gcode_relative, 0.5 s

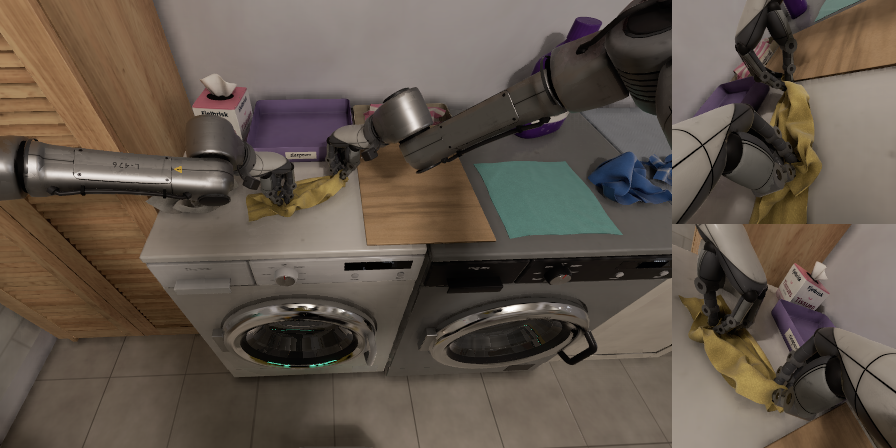R 727 -12 49, 6 8 -100, 65 75 10, 0, tips 18 46 133, 25 60 135, 6 58 134, -11 54 131. L 667 128 21, 0 0 -100, -76 65 0, 0, tips 18 -46 132, 26 -60 135, 7 -60 135, -11 -56 132. Base. Head 0 49. Camera 135 1 548, 66 0 -76, 0 -100 0

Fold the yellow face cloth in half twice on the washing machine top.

T2 G91 G1 X-0.5 Y-0.1 Z-8.4
